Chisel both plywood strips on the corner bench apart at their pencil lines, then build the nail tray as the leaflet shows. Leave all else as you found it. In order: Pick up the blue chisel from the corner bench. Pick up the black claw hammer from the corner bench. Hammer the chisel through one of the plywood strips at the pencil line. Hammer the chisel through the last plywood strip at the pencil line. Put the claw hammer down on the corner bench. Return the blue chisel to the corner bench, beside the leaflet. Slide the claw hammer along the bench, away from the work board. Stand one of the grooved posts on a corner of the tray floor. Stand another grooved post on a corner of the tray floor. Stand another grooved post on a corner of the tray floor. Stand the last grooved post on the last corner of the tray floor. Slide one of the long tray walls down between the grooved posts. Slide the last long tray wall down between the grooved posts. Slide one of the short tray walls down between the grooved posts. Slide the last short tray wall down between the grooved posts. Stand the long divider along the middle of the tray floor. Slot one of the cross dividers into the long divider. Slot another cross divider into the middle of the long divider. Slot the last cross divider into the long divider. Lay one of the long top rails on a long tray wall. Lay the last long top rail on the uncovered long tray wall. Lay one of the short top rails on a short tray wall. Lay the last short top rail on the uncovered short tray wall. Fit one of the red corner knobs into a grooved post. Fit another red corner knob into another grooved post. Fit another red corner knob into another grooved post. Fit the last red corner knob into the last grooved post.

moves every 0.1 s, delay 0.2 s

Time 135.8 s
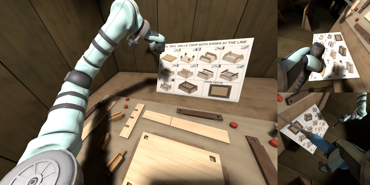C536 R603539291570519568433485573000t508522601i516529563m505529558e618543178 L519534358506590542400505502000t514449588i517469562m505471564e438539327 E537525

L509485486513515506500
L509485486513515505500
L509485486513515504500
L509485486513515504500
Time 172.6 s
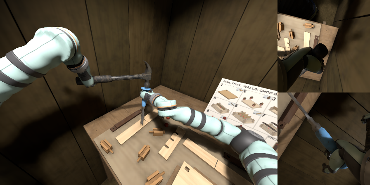C531 R515575368518520596403489521000t496525598i518533562m505531558e596579291 L447534350489536593454415527000t512448583i517469562m503468562e402538273 E491521

Lt503484483
L499500503
Lt503484483
hold
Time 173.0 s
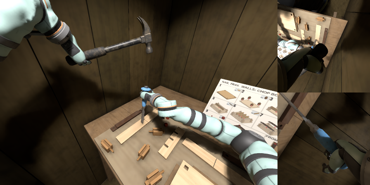C530 R515574369518519596403489521000t496525598i518533562m504531557e595580294 L447525350494534594445421526000t513448583i517469562m504468562e403536275 E491521

hold
hold
hold
hold
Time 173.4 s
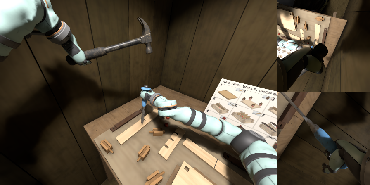C530 R515574369518520596403489521000t496525598i518533562m504531558e596580293 L447525350494534594445420526000t513448583i517469562m504468562e402535275 E491521

R500495499 L498496501
R500492499501501499500 L498495503499499496500
R501490499505504495500 L499495501
R503490498508508491500
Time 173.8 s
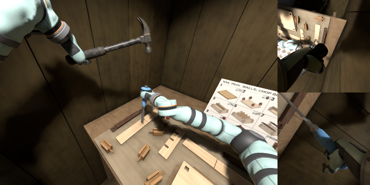C531 R515573369519519596403489521000t496525598i518533562m504531558e595579293 L447524351494535593445421526000t513448583i517469562m504468562e403535275 E491521

R503491498508509490500
R502493499507507492500
R501496499505504495500
R500499499502502498500
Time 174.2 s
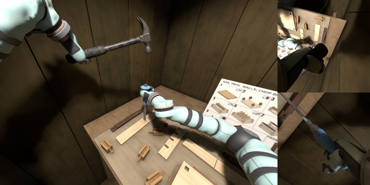C530 R517570369531505595405499531000t496525598i518533562m504531558e592580295 L446524351493535593445421526000t513448583i517469562m504468562e404534275 E491521

R500502498
R500503498
R500503498
R500504498
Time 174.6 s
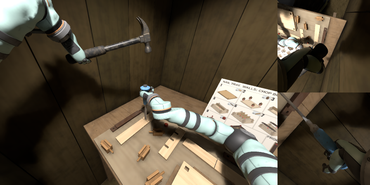C530 R517571369533503594406500533000t496525598i518533562m504531558e591581295 L446524351493535593445421526000t513448583i517469562m504468562e404534275 E491521

R500505499
hold
R501504500
hold
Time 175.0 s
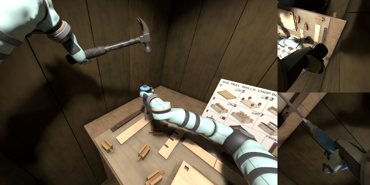C530 R517571370533504594406500533000t496525598i518533562m504531558e591581296 L446524352493535593445421526000t513448583i517469562m504468562e404535276 E491521

hold
hold
L500499497505498495500
L501513496509496498500
L504572498505497519500
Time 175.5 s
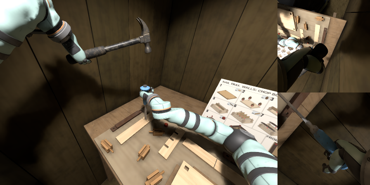C530 R517571370533504594406500533000t496525598i518533562m504531558e591581296 L446524352493534594445420525000t513448583i517469562m504468562e403536275 E491521

L506611499498499534500
L502521500499501505500t503484483
L497408500503500468500
L496408496503500468500
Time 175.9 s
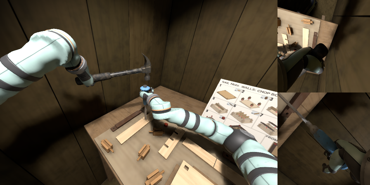C530 R517571370533504594406500533000t496525598i518533562m504531558e591581296 L448553351482526595469407519000t513448583i517469562m504469561e399547275 E491521

L500470494501501486500
R500503498 L503564499497501519500t502484483e496531505
L506612503495500536500e499547509
L502520503499500505500
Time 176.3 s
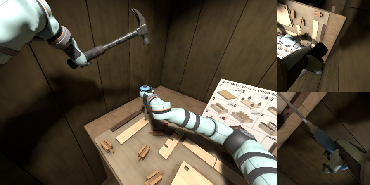C530 R517571370533504594406500533000t496525598i518533562m504531557e591582297 L446531351488527596448417517000t513448583i517469562m504468561e399543276 E491521

L497407499504500468500t504485484
L497407494503500468500
L500470492501500487500
L504565499498500519500
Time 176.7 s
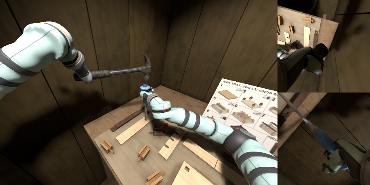C531 R517571370533505594406500533000t496525598i518533562m504531558e591581295 L446529351488527596447417517000t513448583i517469562m504468561e401538274 E491521

L506613504496500537500
L501522503499500506500
L497407499503500467500
L496407494503500468500t504485484
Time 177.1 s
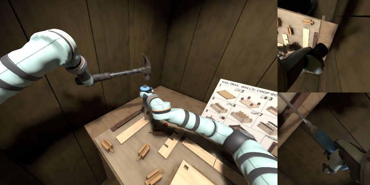C531 R517571370533504594406500533000t496525598i518533562m504531558e591581295 L447548351483526595465408518000t513448583i517469562m504468562e399546275 E491521

L500470492502501487500e501498500
L503565499498501519500
L506613504495500537500
L502521503499500505500
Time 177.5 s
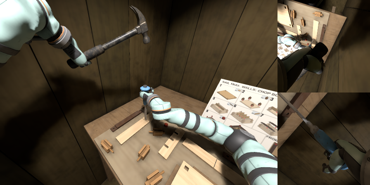C530 R517572370533504594406500533000t496525598i518533562m504531557e591582297 L446531351488527596447417517000t514448583i517469562m504468561e399544276 E491521

L497407499503500467500t504485483
L496407493503500468500t505485483
L500471492502500487500
L503566499498500519500
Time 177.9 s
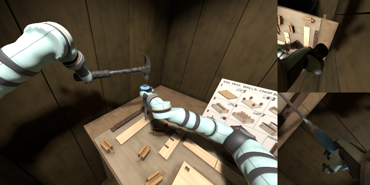C530 R517572370533504594406500533000t496525598i518533562m504531558e591581295 L446526351489528596444419517000t514448582i517469561m504469561e400538274 E491521

L506613504495501537500e497547508
L502521503499500506500e502511504
L497407500503499467500e504469496
L496407493503500468500
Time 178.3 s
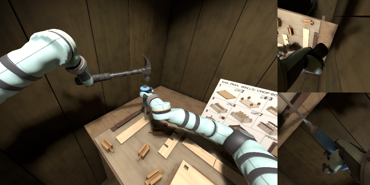C531 R517572370533504594406500533000t496525598i518533562m504531558e591581295 L447548351483526595465408519000t514448582i517469562m504468561e399547275 E491521

L500471491502501488500t507486484
L503565498498501519500
L505613503495500536500t507486484
L501522503499500505500
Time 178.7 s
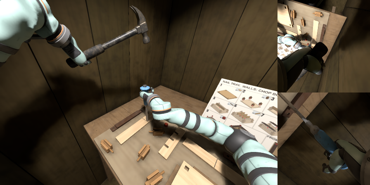C530 R517571370533503594406500533000t496525598i518533562m504531558e591582296 L447530351488527596448416517000t515448582i517469561m504468561e399543276 E491521

L497408499503500468500
L497407493503500468500
L501470491502500487500
L503564498499500519500t505486484
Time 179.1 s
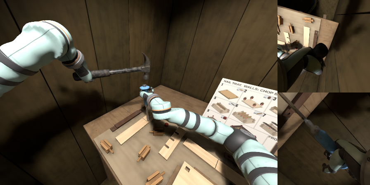C531 R517572369533504594406501533000t496525598i518533562m504531558e592581294 L447528350488527595447417517000t516448582i517469561m504468562e400537272 E491521

L505612503496500536500e498548509
L501522503498500505500
L497408500503500468500
L496407493504500468500
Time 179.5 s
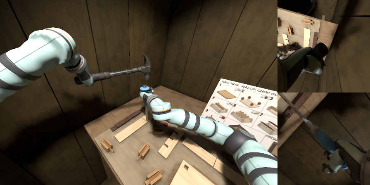C531 R517572370533503594406500533000t496525598i518533562m504531558e591581296 L448553351482526595469407520000t516448582i517469562m504469561e399546275 E491521

L500471491502501487500
L503565498498500519500
L505613503496500537500
L501522503499500506500t505486484
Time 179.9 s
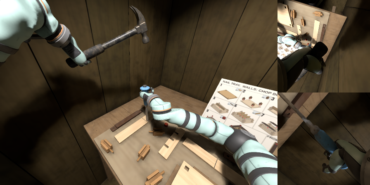C530 R517572370533503595405500533000t496525598i518534562m504531558e591582296 L447530351488527596447417517000t516448582i517469561m504469561e399543275 E491521

L497407499503500467500
L497407493503500468500
L500458491502500483500
hold
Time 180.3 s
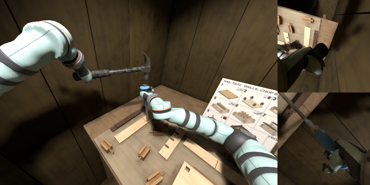C531 R517572369533504594406501533000t496525598i518534562m504531559e592581294 L447528351488527596447417517000t516448582i517469561m504468561e400537272 E491521

hold
hold
L500497498
hold
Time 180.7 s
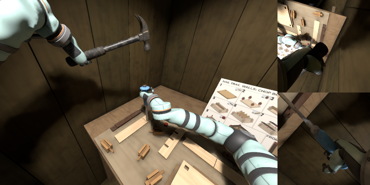C531 R517572370533503594405500533000t496525598i518534562m504531558e591581295 L446525351490527596443420517000t516448582i517469561m504468561e400537274 E491521

Lt506486484
hold
hold
R500496499502500501500 L500498497497501495500
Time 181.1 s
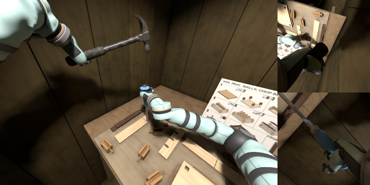C531 R517572369533503594405500533000t496525598i518534562m504531558e591581295 L446524350490527596443419516000t516448582i517469561m504468562e400537274 E491521

R499492498504500502500 L501498495494502495500
R498490497509501506500 L502498494493502495500
R498491496512501509500 L502497493493502495500
R498494496510501507500 L501497495495501496500
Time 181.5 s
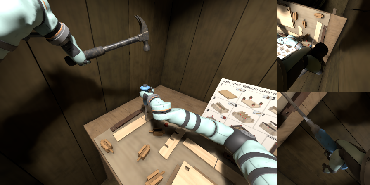C531 R516570369533500595406497533000t496525598i518533562m504531558e591583294 L447525349492533594443421523000t516448582i517469561m504468562e401535273 E491521

R499498497506500504500
R500501499
R500502499
R500504498
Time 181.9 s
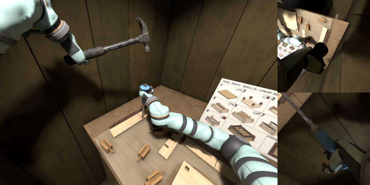C531 R516569369533492594406484532000t496525598i518533562m504531558e590588293 L447525349493539592443423528000t516448582i517469561m504468562e402533274 E491521

R500505498
R500505499
hold
hold
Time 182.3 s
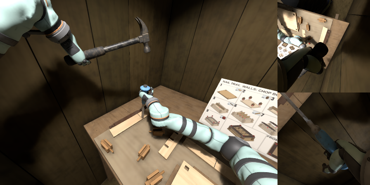C530 R516570369533493594407484532000t496525598i518533562m504531558e590589294 L447525349493539592443423528000t516448582i517469561m504468562e402534274 E491521

hold
hold
hold
R500500499 L502496494502500496500
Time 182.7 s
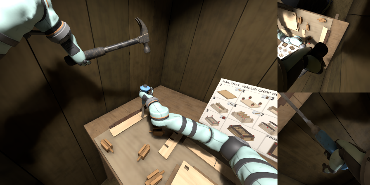C530 R516570369533494594407484532000t496525598i518533562m504531558e589589294 L447526349493539592443423528000t516448582i517469561m504468562e403534274 E491521

R500496499e500496501 L504496491502499496500
R501493498504501498500e500496501 L503496493
R502491497505502498500e500498501
R502493497
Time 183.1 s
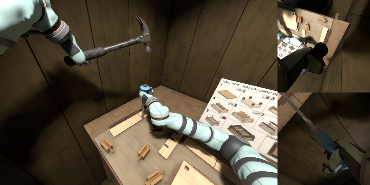C531 R516569369534491594407485532000t496525598i518533562m504531558e590588293 L448525347492538592443422527000t516448582i517469561m504468562e401533273 E491521

R502497497
R501500498501501500500
R500502498
R500504498
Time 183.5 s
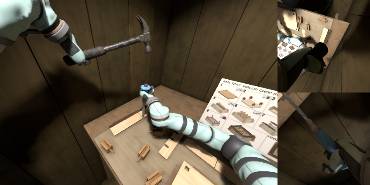C531 R517569369535489593407484533000t496525598i518533562m504531558e590588293 L448525346492538592443422526000t516448582i517469561m504468562e401533273 E491521

R500504499
R500504499
hold
hold
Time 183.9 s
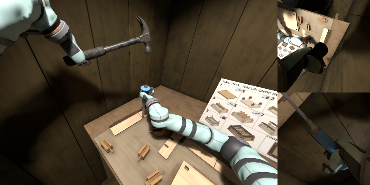C530 R517569369535489593407484533000t496525598i518533562m504531558e590589294 L448525347492537592443422526000t516448582i517469561m504468562e401533274 E491521

L500498502
L501509503500500499500
L505569502496500520500
L507611501494500534500e500545512
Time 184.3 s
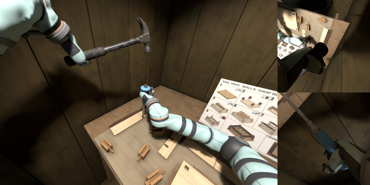C530 R517570369535490593407484534000t496525598i518534562m504531558e590589294 L448527348491538592444422527000t516448582i517469561m504469562e402534274 E491521

L502521500499501504500t504486484
L496407498504500468500
L495408494504500469500
L499471493502500487500
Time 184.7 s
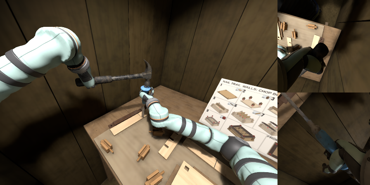C531 R517570369535490593407484534000t496525598i518534562m504531558e590589292 L448535348488539591451417528000t515448582i517469561m504467563e402537274 E491521

L503565499498500518500
L506612503495501536500
L502521503498500506500
L497407499504500468500t505486484
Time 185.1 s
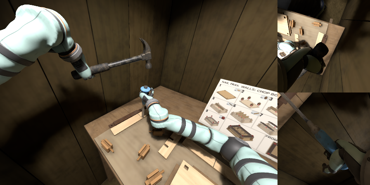C530 R517570369535489593407484533000t496525598i518534562m504531558e590589294 L449552349481537591467410530000t516448582i517469562m504469562e401544277 E491521

L495408493505500468500
L499470492502500487500t506486484
L504564499497501519500
L506612504494501536500t506486484e501545513
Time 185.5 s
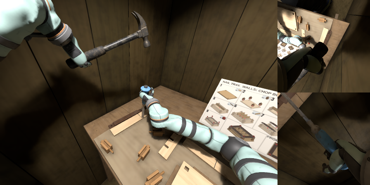C530 R517570369535490593407484533000t496525598i518534562m504531558e590589294 L448527348492538592443423527000t516448582i517469562m504469561e401535275 E491521

L502521503499500505500
L496407498505500468500
L495407493504500469500t504486484
L499470492502500487500
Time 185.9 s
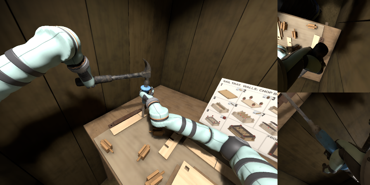C531 R517570369535491593407484534000t496525598i518534562m504531558e589589292 L448535348488538591451417528000t516448582i517469562m504468563e401537274 E491521

L504564499498500519500
L506612503495500536500
L502520503498500505500
L496406499504500468500
